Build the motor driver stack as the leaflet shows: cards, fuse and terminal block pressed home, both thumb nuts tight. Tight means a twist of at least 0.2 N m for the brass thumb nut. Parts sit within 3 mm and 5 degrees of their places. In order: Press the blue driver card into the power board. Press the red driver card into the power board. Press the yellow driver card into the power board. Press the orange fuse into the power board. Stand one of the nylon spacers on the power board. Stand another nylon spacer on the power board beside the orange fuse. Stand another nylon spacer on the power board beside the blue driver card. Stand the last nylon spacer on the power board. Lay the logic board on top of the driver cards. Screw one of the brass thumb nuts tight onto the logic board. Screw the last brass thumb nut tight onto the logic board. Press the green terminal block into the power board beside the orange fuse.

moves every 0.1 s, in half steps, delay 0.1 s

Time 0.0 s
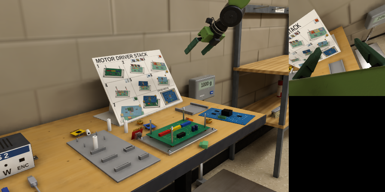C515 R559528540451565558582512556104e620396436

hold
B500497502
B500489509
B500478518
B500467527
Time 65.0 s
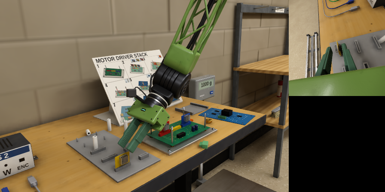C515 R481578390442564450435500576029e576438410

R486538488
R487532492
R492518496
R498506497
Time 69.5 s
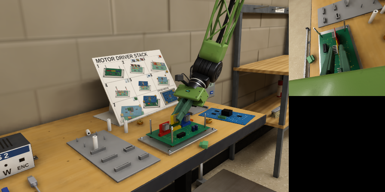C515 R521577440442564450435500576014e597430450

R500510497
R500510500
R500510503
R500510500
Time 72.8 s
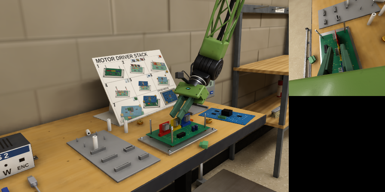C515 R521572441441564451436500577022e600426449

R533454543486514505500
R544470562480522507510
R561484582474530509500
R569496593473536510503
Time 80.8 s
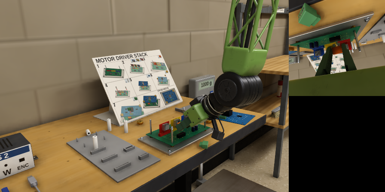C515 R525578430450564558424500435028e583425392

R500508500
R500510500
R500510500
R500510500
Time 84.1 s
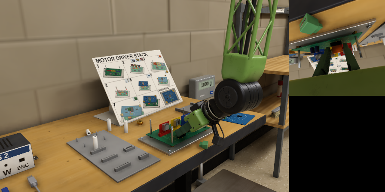C515 R525581430450564558424500435036e582426391

R495452493491508504500
R483454493483516507500
R465466495474526511500
R449482494463534517497
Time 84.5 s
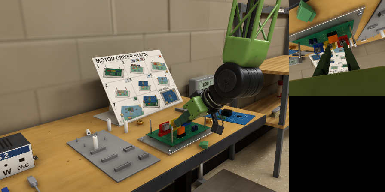C515 R523571428452567557419492442036e588418390

R438494492453540521500
R431500490447544523500
R427504488443546523500
R427506488443546523500
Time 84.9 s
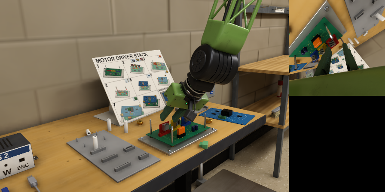C515 R510570426457578545410464477033e589418394

R429506489443544523500
R429504489443542523497
R431502490445540522500
R431500490443538521500
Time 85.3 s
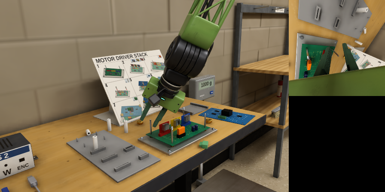C515 R495571424455586525417449525030e587421400

R431502490443536521500
R433502491445534519500
R430500491443534521500
R424500490439536521500
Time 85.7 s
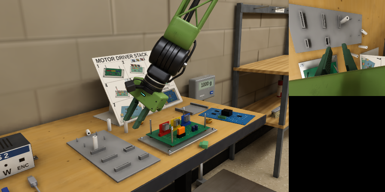C515 R481571421447584504436457564030e583427407

R421502490436536521500
R423502491437534522500
R431504493446530521500
R446508497457522516500
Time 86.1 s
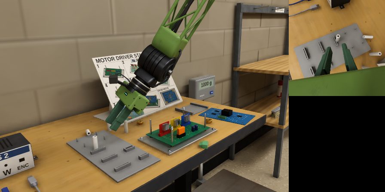C515 R464571419433572484462485591030e578438414

R463510497473514510500
R479514498485508506500
R490512497
R496510498
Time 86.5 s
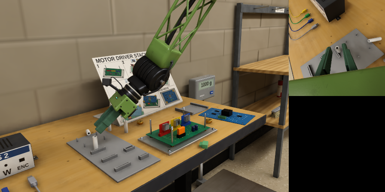C515 R457573418427564478472500596030e574443415

hold
hold
hold
hold
hold
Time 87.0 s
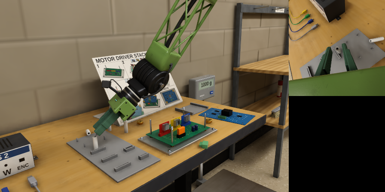C515 R457574418427564478471500596030e574444415

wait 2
R494512499
R490522497
R487536495
R484536494
R487530495
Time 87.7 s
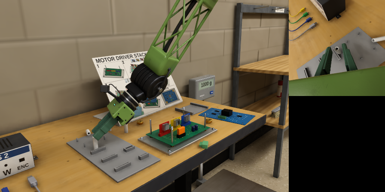C515 R455580417427564478471500596030e571450415

R493520497
hold
hold
hold
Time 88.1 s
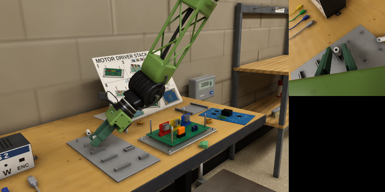C515 R453583417427564478471500596030e570452415

R500500500500500500470
hold
hold
hold
hold
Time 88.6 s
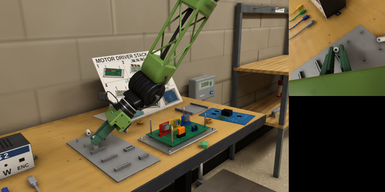C515 R453583417427564478471500596013e570452415

hold
hold
hold
R500492500
R504484502
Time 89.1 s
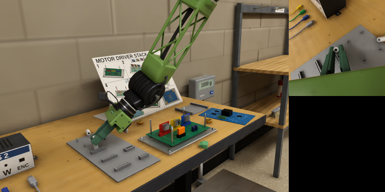C515 R453583417427564478471500596013e570451415

R519474509500496500500
R536466516500494500500
R559458524500492500500
R578454530500488500500
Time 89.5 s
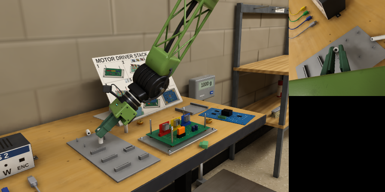C515 R460576420427564476468499595013e575444418

R597452539499486498500
R606454542499484498500
R609456540499484498500
R603462537499486498500
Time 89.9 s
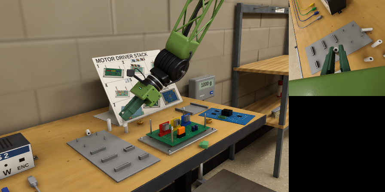C515 R482566429430564469459499591013e587429427

R586470532499488498500
R566484524500490500500
R539498514
R519506506499496498500
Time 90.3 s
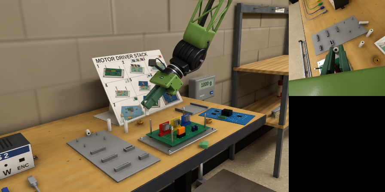C515 R496562434432564464453500588013e595423434

R507510503
R501510502
R500504500
hold
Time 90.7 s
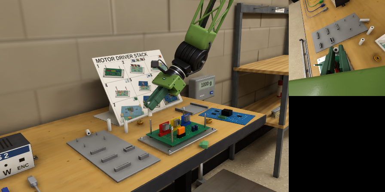C515 R497563434433564463452500588013e594424434

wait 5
R502506499
R502512499
R500514500
R500512500
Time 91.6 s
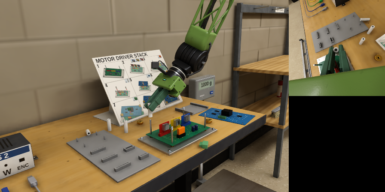C515 R497565434433564463452500588013e594425435

R500510500
R500510500
hold
hold
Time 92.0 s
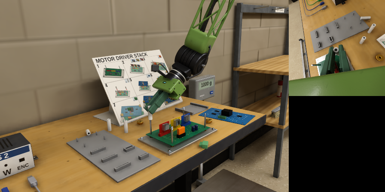C515 R497567434433564463452500588013e593426435

hold
hold
R500510500
R500520500
R500534500
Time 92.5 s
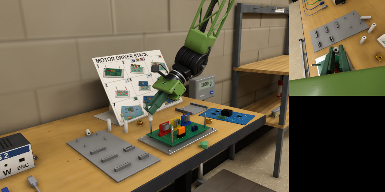C515 R497568434433565463452500588013e592427436

R500542500
R500544500
R500540500
R500526500501500502500
